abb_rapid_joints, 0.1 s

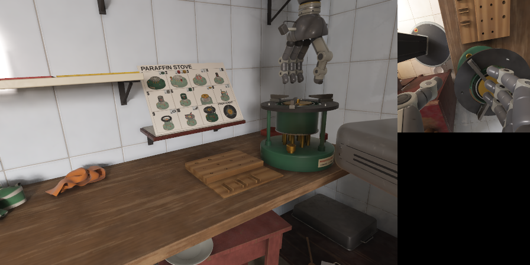R joints -35 -6 -26 121 -24 75 -18, 436 51 329, 1 0 -100, 99 14 1, 86, tips 0 -56 176, 30 54 178, 0 54 178, -30 54 178. Torso joints 804. Base. Camera -228 487 355, 96 -12 -25, -14 -99 -6
MoveAbsJ [-35.4,-5.7,-26.1,120.5,-24.0,75.4,-18.4], vmax, fine, tool0;
g_MoveTo 85.9;
Set_thumb [0.0,-55.6,176.3];
Set_index [30.3,53.9,178.2];
Set_middle [0.0,53.6,178.5];
Set_ring [-30.3,54.0,178.2];
Set_torso [804.4];
Set_base [0.0,0.0,0.0];

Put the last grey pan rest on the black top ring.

MoveAbsJ [-38.0,-6.5,-22.2,121.4,-23.8,76.0,-16.2], vmax, fine, tool0;
g_MoveTo 90.4;
Set_thumb [0.0,-58.2,176.2];
Set_index [30.3,55.7,178.1];
Set_middle [0.0,55.3,178.4];
Set_ring [-30.3,55.8,178.1];
Set_base [-0.1,0.0,0.0];
